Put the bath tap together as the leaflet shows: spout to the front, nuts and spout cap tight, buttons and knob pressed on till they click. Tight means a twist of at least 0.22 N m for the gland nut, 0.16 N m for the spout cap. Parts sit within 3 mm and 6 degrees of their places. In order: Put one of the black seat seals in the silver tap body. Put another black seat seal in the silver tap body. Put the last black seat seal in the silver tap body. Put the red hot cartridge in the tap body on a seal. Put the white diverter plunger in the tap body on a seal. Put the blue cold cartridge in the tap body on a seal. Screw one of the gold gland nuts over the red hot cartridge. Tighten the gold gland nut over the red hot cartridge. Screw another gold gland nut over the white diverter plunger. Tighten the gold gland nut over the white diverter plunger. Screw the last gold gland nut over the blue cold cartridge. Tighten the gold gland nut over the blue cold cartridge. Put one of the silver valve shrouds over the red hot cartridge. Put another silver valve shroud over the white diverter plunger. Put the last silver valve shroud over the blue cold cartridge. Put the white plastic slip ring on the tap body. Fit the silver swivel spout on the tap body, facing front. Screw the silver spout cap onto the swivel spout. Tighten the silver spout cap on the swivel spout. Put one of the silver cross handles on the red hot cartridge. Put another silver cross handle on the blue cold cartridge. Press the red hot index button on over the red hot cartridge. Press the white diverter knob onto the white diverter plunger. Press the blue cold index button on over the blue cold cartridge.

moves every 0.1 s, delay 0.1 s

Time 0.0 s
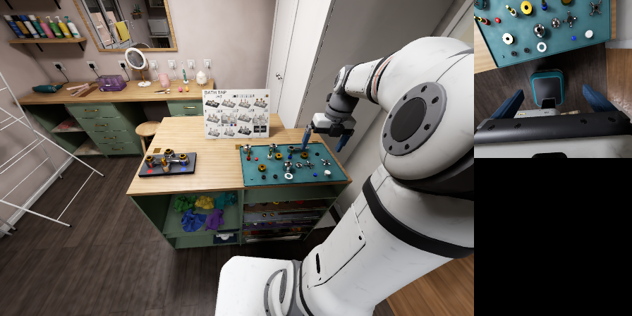C544 R577596361500600501600500492110e546518275 E505544

hold
B502500504
B506500514
B512500531
R499500501 B519501549
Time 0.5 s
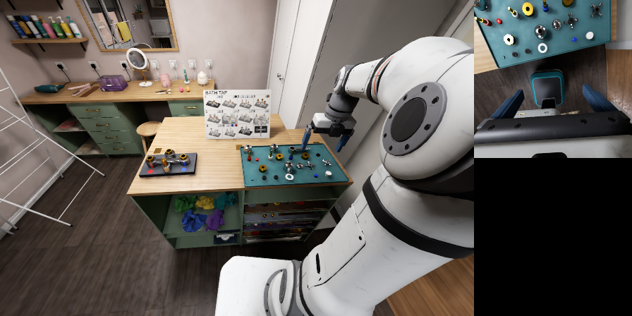C544 R577596361500600501600500492110e546518275 E505544

B524501566
R499501501 B528502580
R499500500 B532503594
R498500501 B534504601
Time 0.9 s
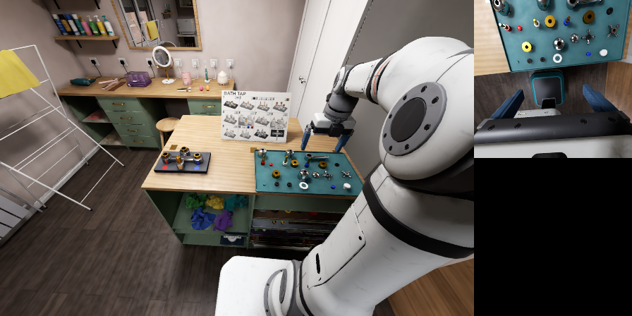C544 R576596361500600501600500492110e546518275 E504544

B533504602
B532506602
B531509591
B526509577
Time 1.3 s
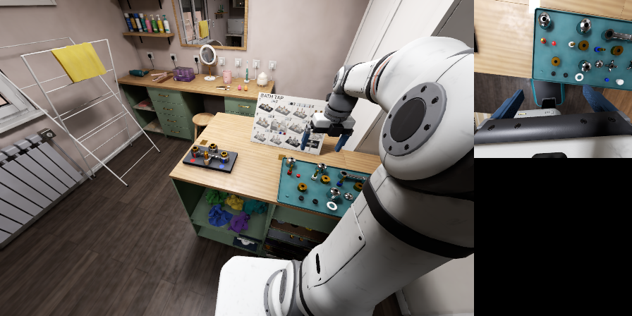C544 R576596361500600501600500492110e546518273 E504544

B519509561
B515513534
R499501502 B509515514
hold
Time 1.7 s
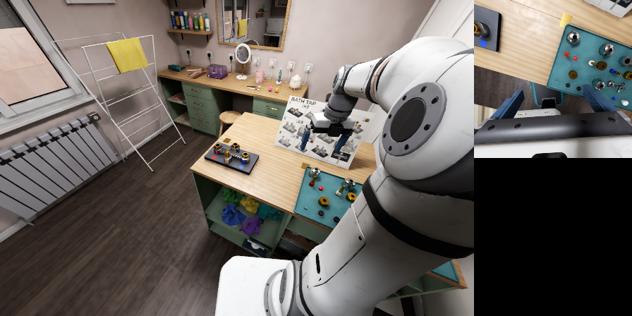C544 R576597361500600501600500492110e547518274 E505544

R503498496
hold
hold
hold
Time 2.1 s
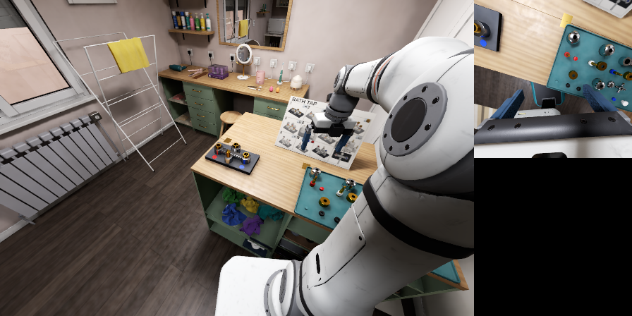C544 R577596361500600501600500492110e546518275 E505544

hold
hold
hold
hold
B500500500
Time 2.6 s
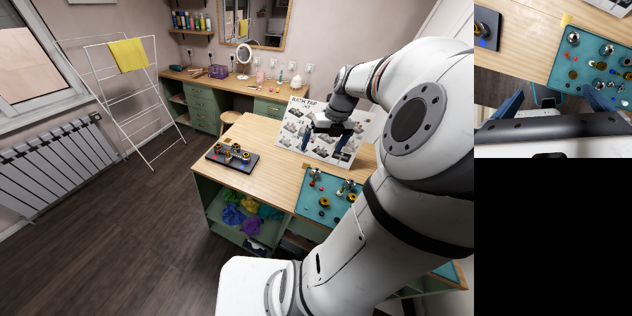C544 R577596361500600501600500492110e546518275 E505544

E488499
E461498
E428497
E401496
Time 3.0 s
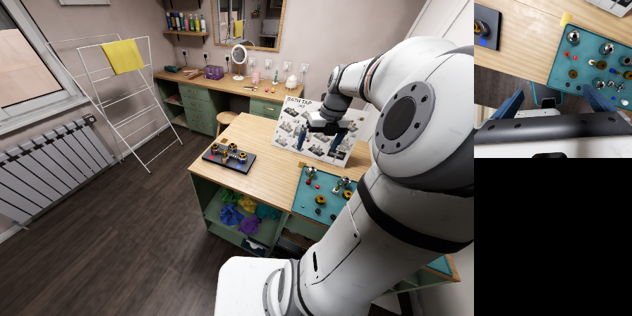C544 R565596367500600501600500500110e542518278 E500544

E391495
E400495
E429497
hold
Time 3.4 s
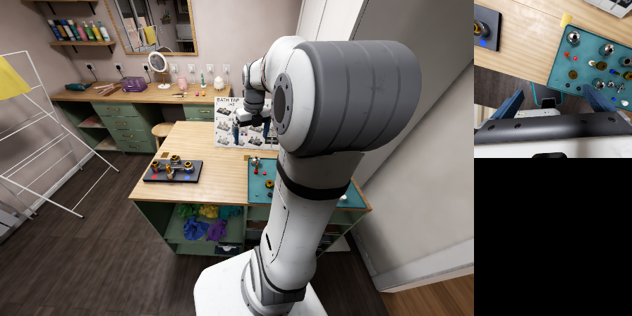C543 R501597381500600501590500543110e518518291 E474543

hold
hold
hold
hold
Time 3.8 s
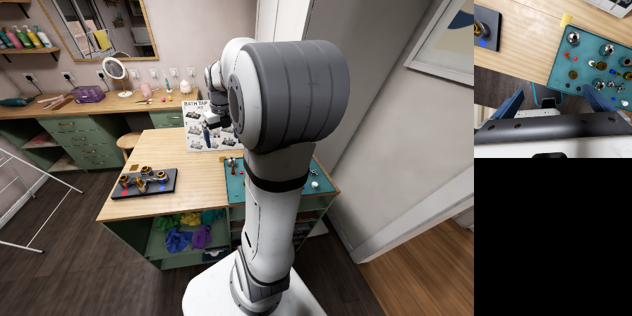C542 R487597380500600501586500551110e512518292 E469543

hold
R501502499500500500460
R508510496500500500460
R517520492500501500460
R525529488500501500460
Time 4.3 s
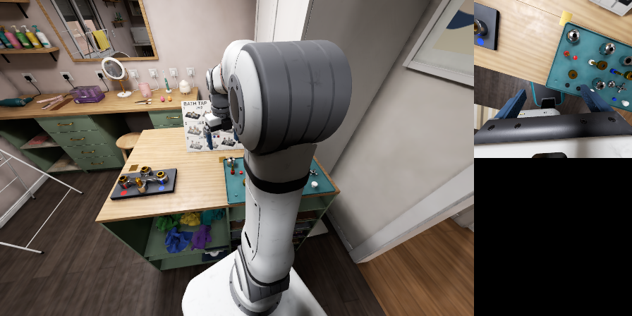C542 R490600379500600501586500551097e513518292 E469543

R529535485500501500460
R530538484500501500460
R530538484500501500462
R530538485
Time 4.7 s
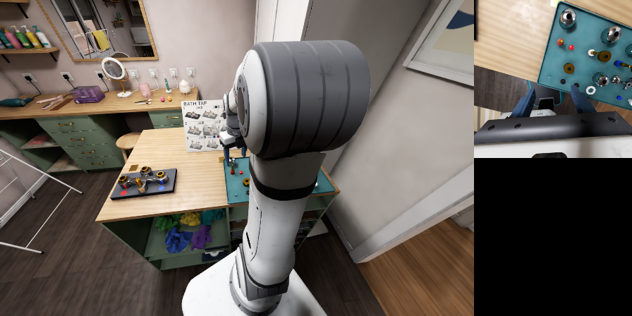C542 R504618372499600501587500549056e515518289 E469543

R529539486500501499500
R524542488
R518545490
R511543494
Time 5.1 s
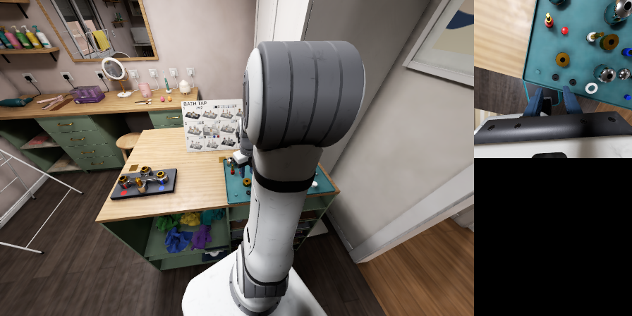C542 R514636367500600501587500548036e516519295 E469543

R505539497
R502532499
R500525500
R500517500
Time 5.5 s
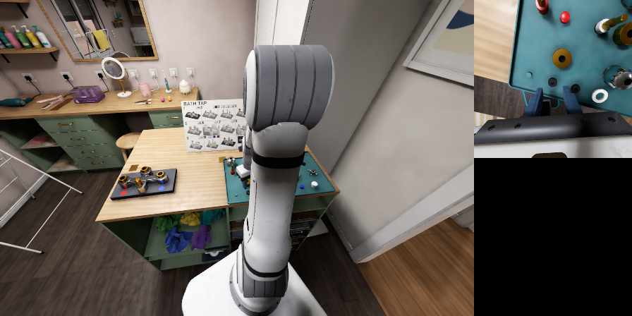C542 R516650366500600500588500548036e516521304 E469543

R500510500500500500500
R500504500
hold
hold
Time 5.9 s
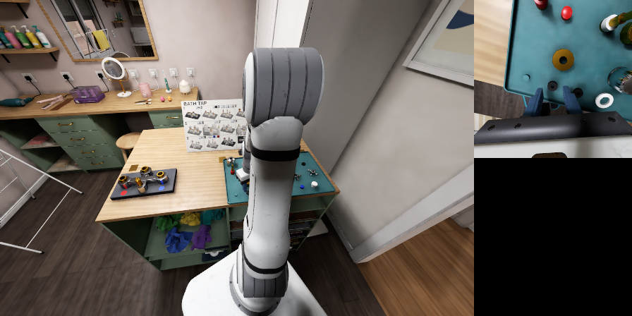C542 R516654366500600500588500548036e516522309 E469543

R500509499
R499517498
R499518499
R500513499
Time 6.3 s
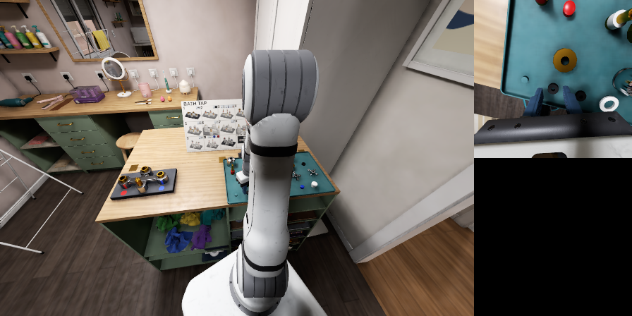C542 R515660366500600500588500548036e516524313 E469543

R501507499
hold
hold
R500499500500500500476
hold
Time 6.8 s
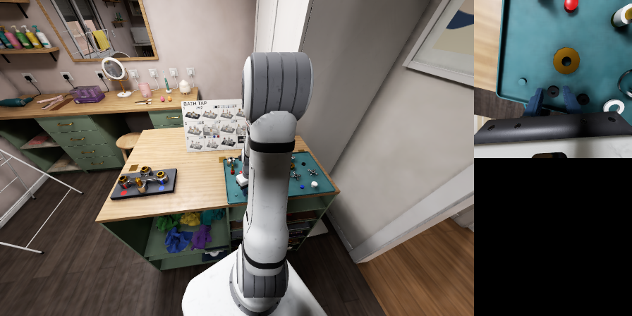C542 R516661366500600500588500548036e516524315 E469543

hold
hold
hold
hold
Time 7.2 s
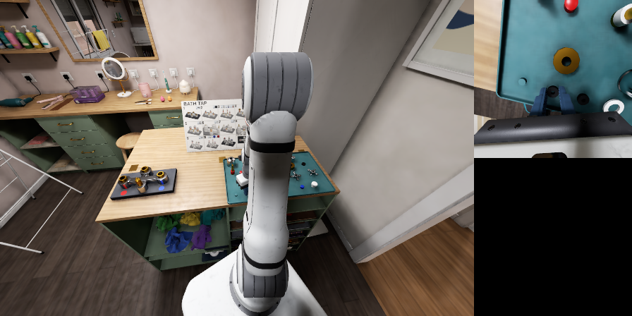C542 R516661366500600500588500548021e516524315 E469543

hold
hold
R493488501
R484477502
R468478502
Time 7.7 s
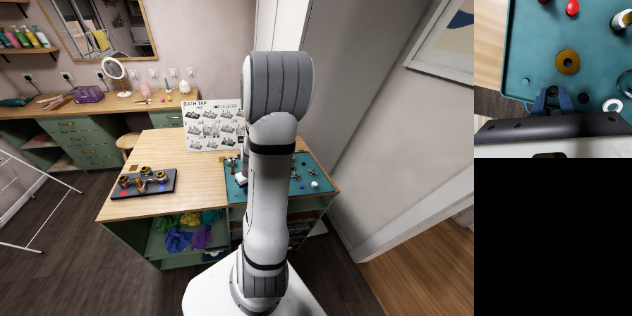C542 R512656366500600501588500548021e515523311 E469543

R453486503
R445490505
R444491504
R445490504
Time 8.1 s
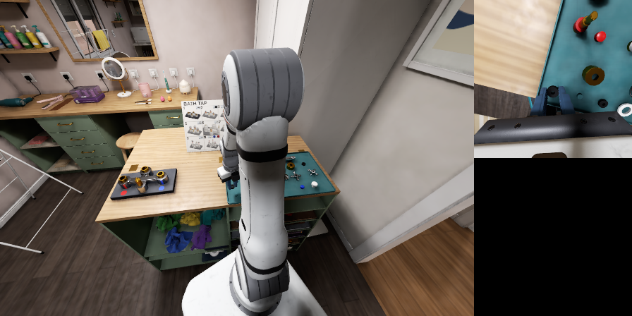C542 R490651368501600500588499548021e507522308 E469543

R445490504
R444491504
R444491504
R444491505500500500500
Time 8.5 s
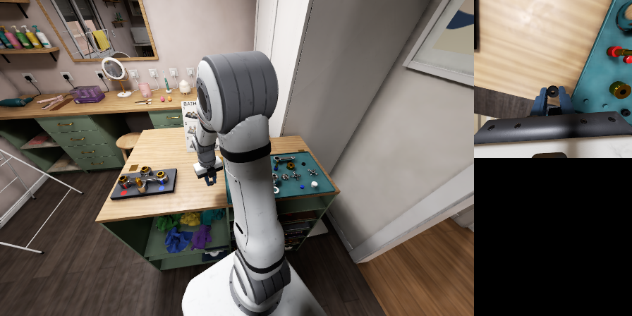C542 R469647369500600500588500548021e501523309 E469543

R444491505
R444491504
R444491504
R444491505
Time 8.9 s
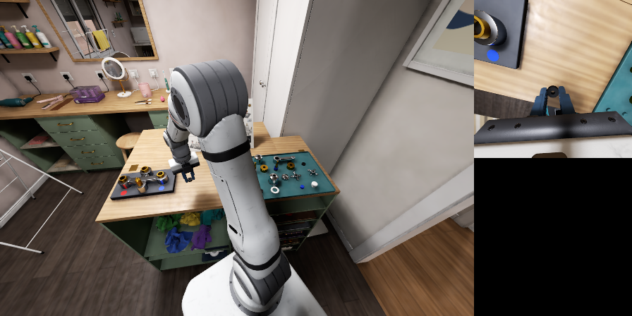C542 R442642371501600500587499548021e488528313 E469543

R444491505
R444491504
R445490504
R445490504
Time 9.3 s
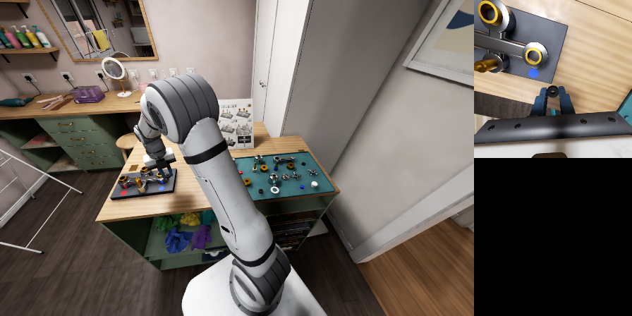C542 R420639373501600500588499548021e479532316 E469543

R444491504
R444491504
R445491505
R445490505
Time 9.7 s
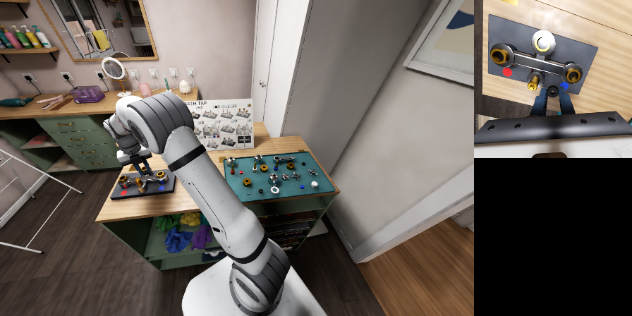C542 R393634375501600500587500548021e462544321 E469543

R445492504
R449499503
R456507503
R471516503
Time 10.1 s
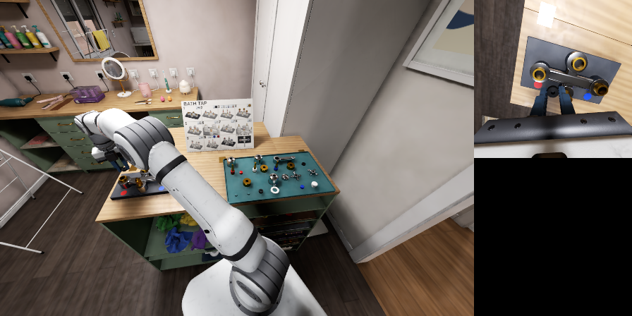C542 R371633376501600500587500548021e447561325 E469543

R485522501
R495519500
R499512500
R500506500
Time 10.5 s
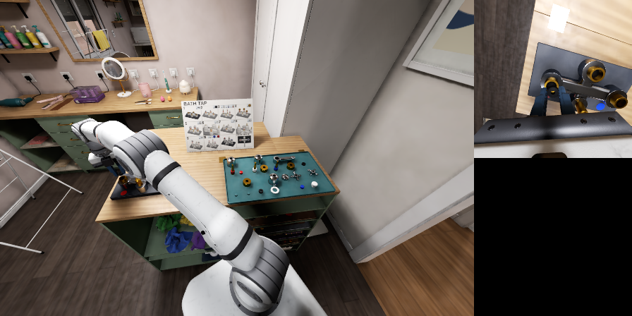C542 R367640376500600500587500548021e444567326 E469543

hold
hold
hold
R500505499
R499510497
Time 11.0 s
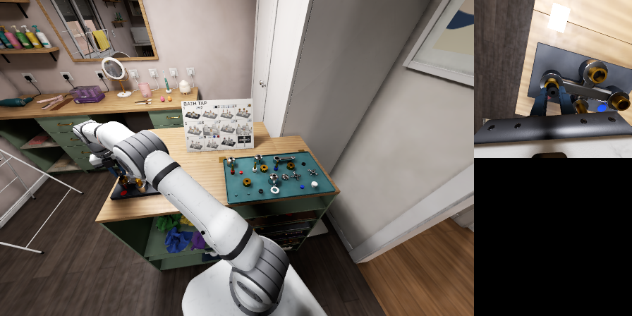C542 R367641376500600500587500548021e444567326 E469543

R499512497
R500509499
R500504500
R500501500
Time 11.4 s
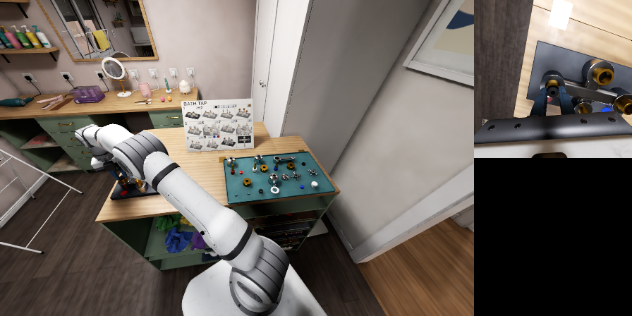C542 R367646376500600500587500548021e443568326 E469543

hold
hold
R500500500500500500515
R500500500500500500513
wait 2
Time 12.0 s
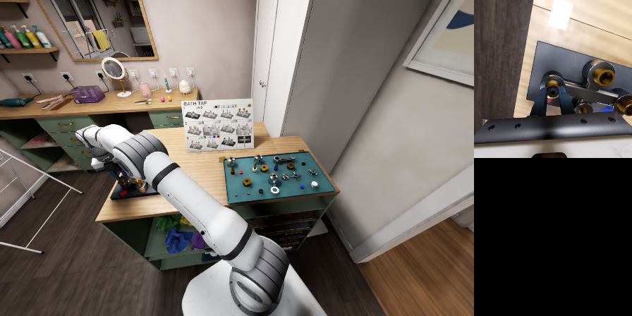C542 R367646376500600500587500548021e443568326 E469543

hold
hold
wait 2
R502486500
R507473499500500500505
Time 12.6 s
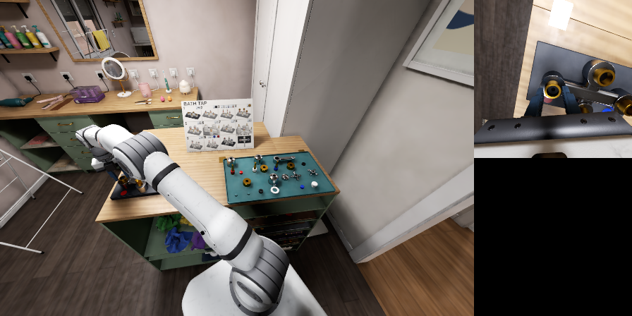C542 R367646376500600500587500548034e443568326 E469543

R523471499
R540479498
R550489498
R553498497
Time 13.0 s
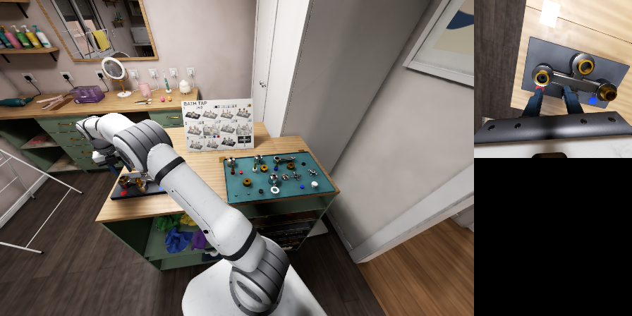C542 R379635375500600500587500548039e455552323 E469543

R554503497
R554503497
R554502497500500499503
R553502497
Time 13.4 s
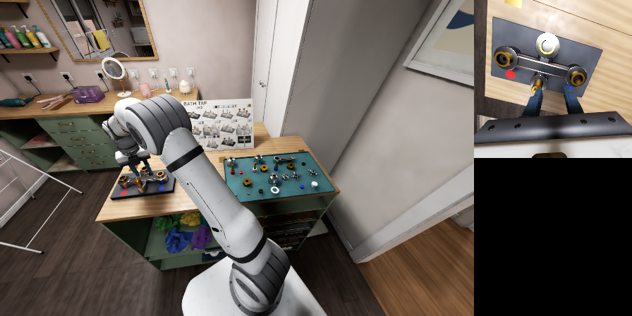C542 R402637374500600500587500548039e469539319 E469543

R553503497
R553503497500500500494
R553503497
R554502497
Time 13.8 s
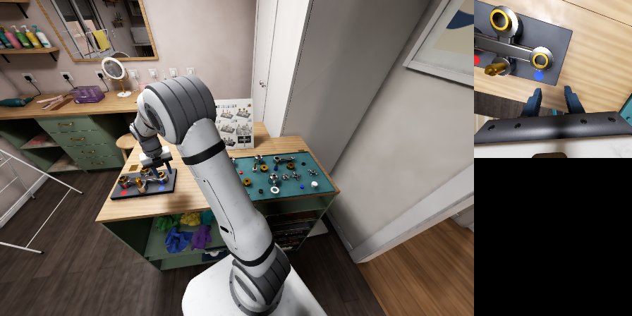C542 R425638373499600500587500549041e483530315 E469543

R554502498
R553503498
R553503497
R553503497
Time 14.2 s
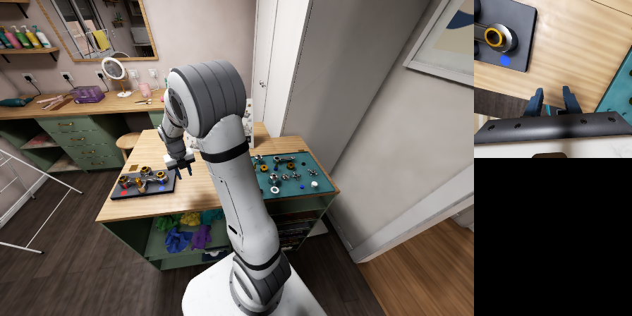C542 R449639372499600500587500549036e494525310 E469543

R553503497
R553503498
R553503498
R553503497
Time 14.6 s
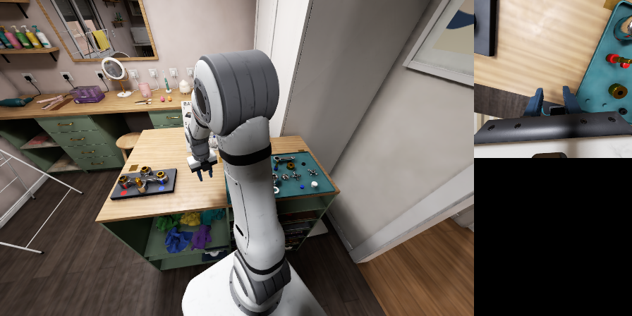C542 R472641371500600501587500549036e504522306 E469543

R552503497
R553503498
R553503498499500500500
R553503498
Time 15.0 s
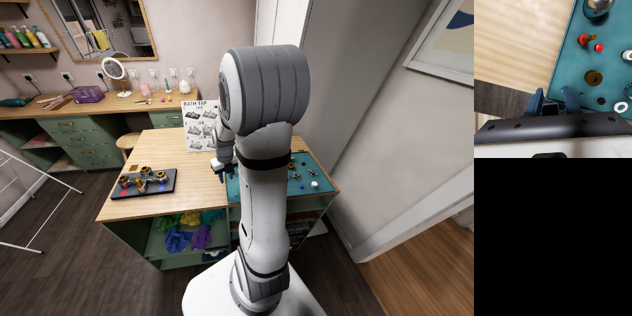C542 R492642370500600501587500548036e510521303 E469543

R553503498
R552503498
R548503499
R542504500
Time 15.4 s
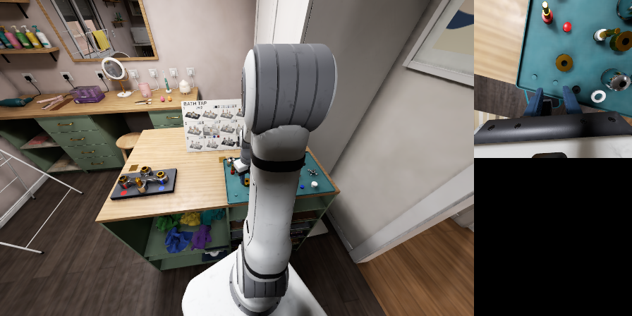C542 R518644368499600500587501548036e517520302 E469543

R531509500
R520515500
R510514500
R503510500
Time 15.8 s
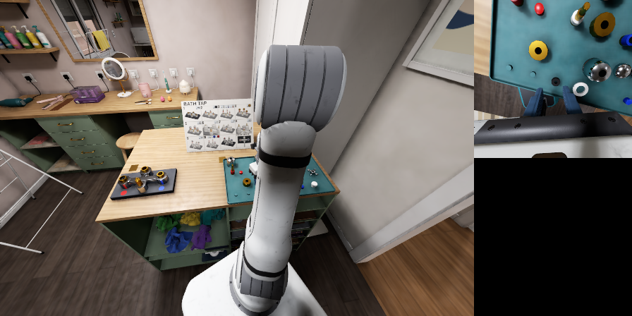C542 R530648368499600500587501549036e520521305 E469543

R500505500
hold
hold
hold
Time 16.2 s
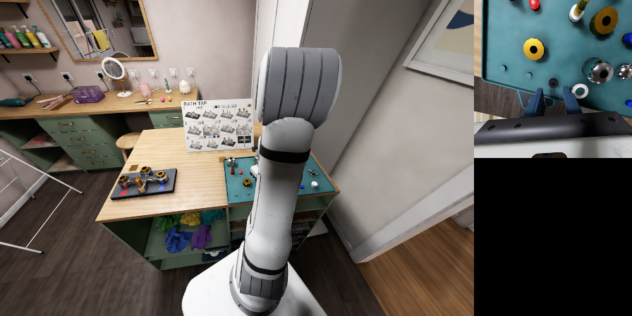C542 R530650368500600500587500548036e521522307 E469543

R500512500
R500524500
R500526501
R500520500
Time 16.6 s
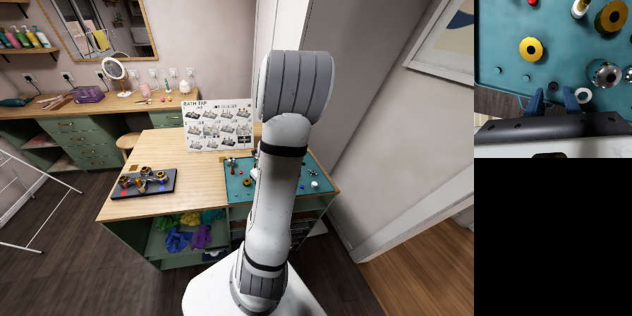C542 R530657368500600500587500548036e521523312 E469543

R500511499
hold
hold
R500500499500500500477
hold
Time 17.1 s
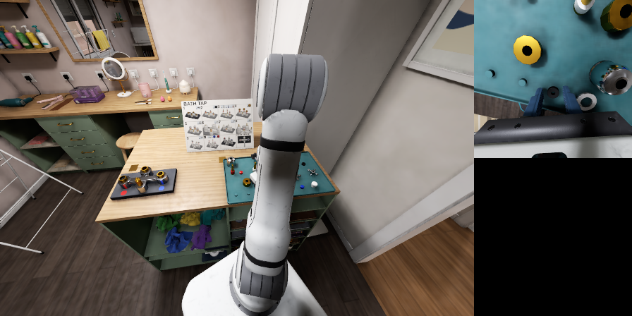C542 R530661368500600500587500548036e522525317 E469543

R500500500
hold
hold
hold
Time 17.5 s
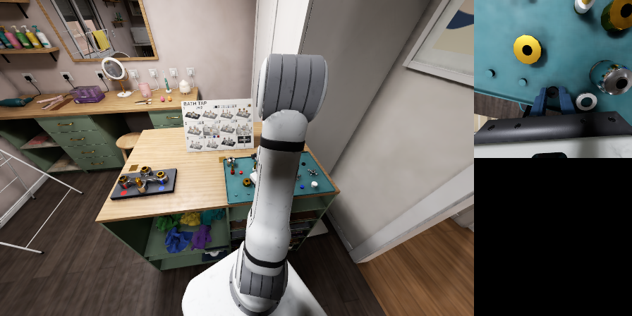C542 R530661368500600500587500548021e522525317 E469543

hold
hold
R497486501
R491473502
R474474503
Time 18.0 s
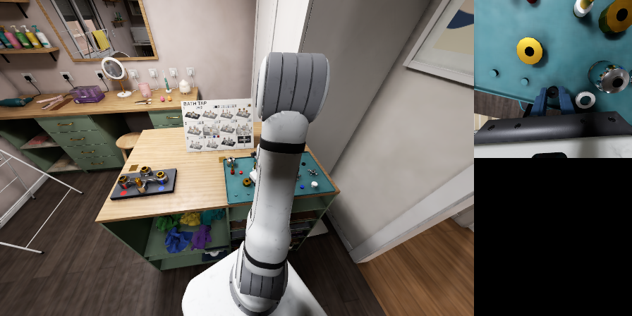C542 R529656368500600500587500548021e521523312 E469543

R458483507
R449490510500500500500
R447493509
R447495508
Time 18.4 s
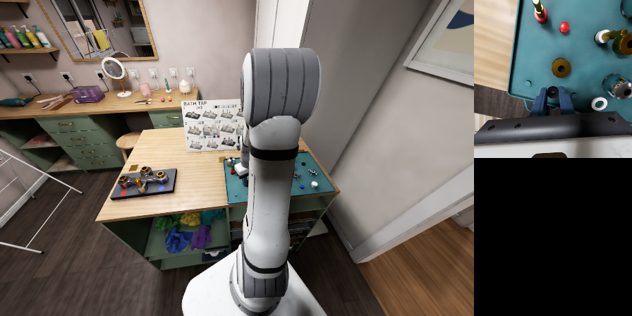C542 R508650371501600500588499548021e513522309 E469543

R447495509
R446495509
R446495509
R446495509
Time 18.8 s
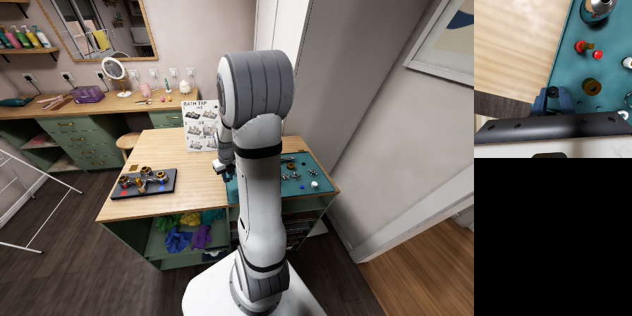C542 R485648375501600500587500548021e505524312 E469543

R446495509
R446495509
R446495509
R446496509500500500500
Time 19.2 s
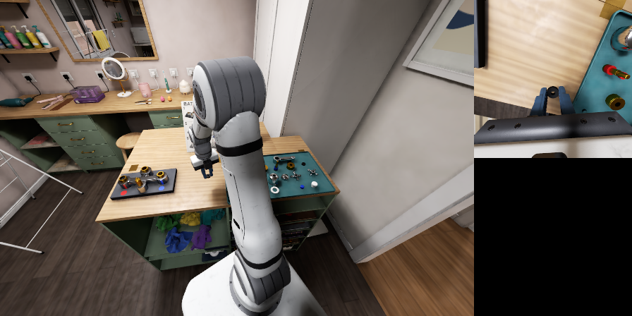C542 R461645379500600500587500548021e496527316 E469543

R447496509
R446495509
R446495509
R447495509
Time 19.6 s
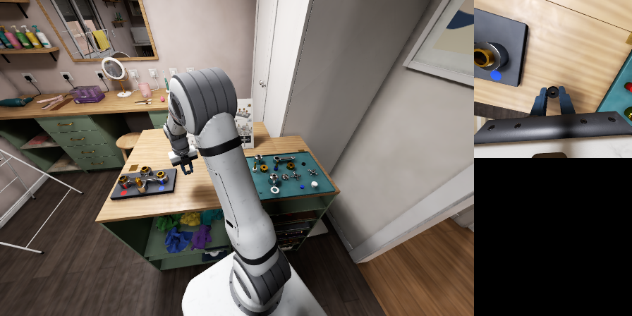C542 R438643383501600500587500548021e484533321 E469543

R447495509
R447495509
R446495509
R446495509
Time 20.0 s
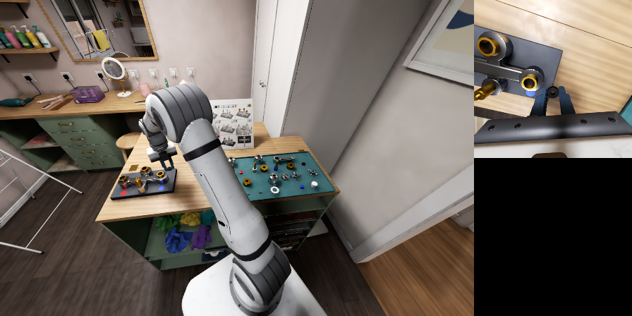C542 R415641387501600499587500548021e472541326 E469543

R447495509
R452495508
R457496507
R465498505
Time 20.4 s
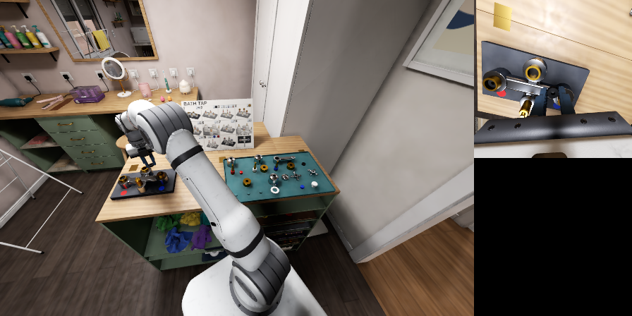C542 R393639390501600499587500548021e459553331 E469543

R473502504
R485505502
R495507501
R500504501
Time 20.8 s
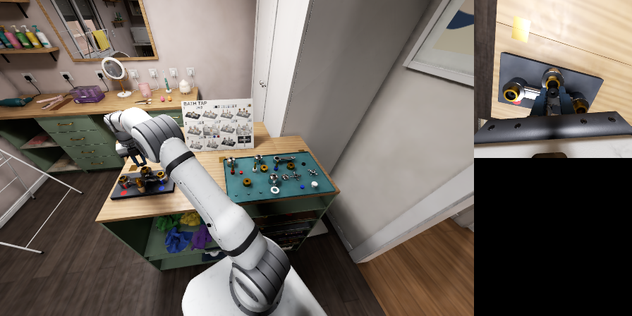C542 R386640391500600499587500549021e454560332 E469543

hold
hold
hold
R500507500
R500513500
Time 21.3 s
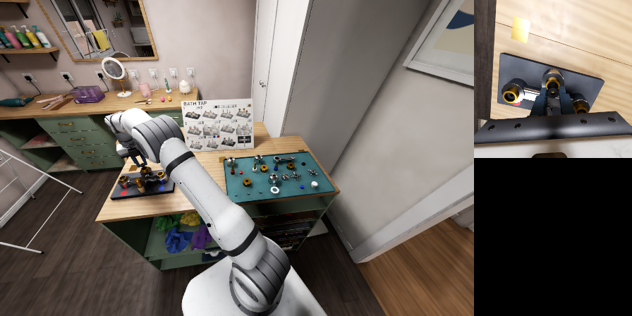C542 R386641392500600500587500549021e454560333 E469543

R500513500
R500509500501500500500
hold
R500501499
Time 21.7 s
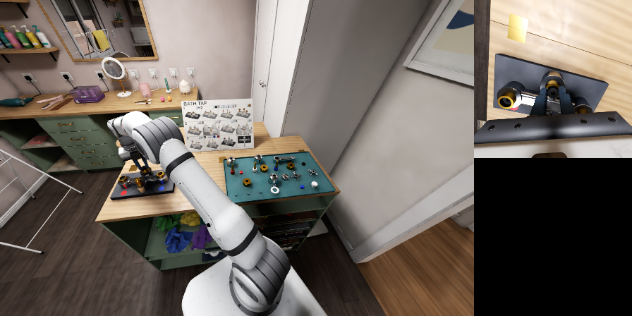C542 R386646392500600500587500548021e453561333 E469543

hold
hold
R500500500499500500515
R500500500499500500513
R500500500500500500500
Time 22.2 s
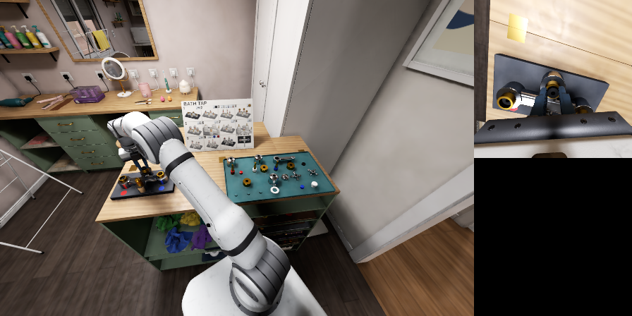C542 R386646392500600500587500548021e453561333 E469543

hold
hold
hold
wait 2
R511494501500500500505
